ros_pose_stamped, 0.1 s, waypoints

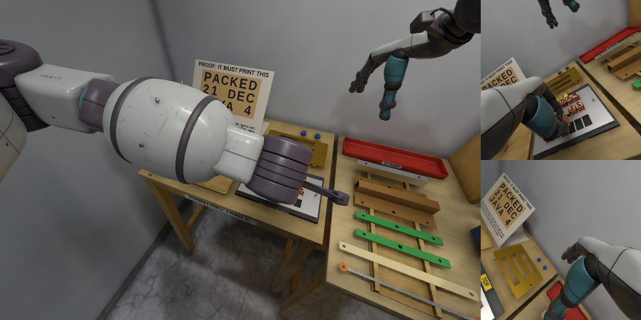R 685 -369 254, 0 0 -100, 100 0 0, 119, tips 21 -14 152, 30 130 154, 6 130 154. L 541 -139 81, 9 -4 -99, -93 36 -10, 4, tips 22 -41 153, 24 -76 154, 9 -55 79. Base. Head -3 46. Camera 243 -4 494, 70 -3 -72, -5 -100 0
right_pose: {position: {x: 0.6850, y: -0.3692, z: 0.2537}, orientation: {x: -0.707, y: -0.707, z: 0.001, w: 0.001}}
right_gripper: {position: 0.1190}
right_thumb: {thumb_x: 0.0213, thumb_y: -0.0135, thumb_z: 0.1519}
right_index: {index_x: 0.0299, index_y: 0.1296, index_z: 0.1536}
right_middle: {middle_x: 0.0057, middle_y: 0.1302, middle_z: 0.1545}
left_pose: {position: {x: 0.5407, y: -0.1389, z: 0.0809}, orientation: {x: -0.564, y: 0.824, z: -0.044, w: 0.026}}
left_gripper: {position: 0.0040}
left_thumb: {thumb_x: 0.0222, thumb_y: -0.0414, thumb_z: 0.1529}
left_index: {index_x: 0.0238, index_y: -0.0762, index_z: 0.1544}
left_middle: {middle_x: 0.0090, middle_y: -0.0554, middle_z: 0.0787}
base: {forward: 0.0000, left: 0.0000, turn_left: 0.000}
head: {pan: -0.050, tilt: 0.800}

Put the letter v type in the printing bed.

right_pose: {position: {x: 0.6846, y: -0.3688, z: 0.2532}, orientation: {x: -0.707, y: -0.707, z: 0.000, w: 0.000}}
right_thumb: {thumb_x: 0.0213, thumb_y: -0.0134, thumb_z: 0.1520}
right_index: {index_x: 0.0300, index_y: 0.1295, index_z: 0.1536}
left_pose: {position: {x: 0.5416, y: -0.1387, z: 0.0790}, orientation: {x: -0.564, y: 0.824, z: -0.044, w: 0.026}}
left_gripper: {position: 0.0000}
left_thumb: {thumb_x: 0.0242, thumb_y: -0.0535, thumb_z: 0.1496}
left_index: {index_x: 0.0259, index_y: -0.0639, index_z: 0.1506}
left_middle: {middle_x: 0.0090, middle_y: -0.0554, middle_z: 0.0786}
base: {forward: 0.0002, left: 0.0001, turn_left: 0.000}
head: {pan: -0.053, tilt: 0.798}
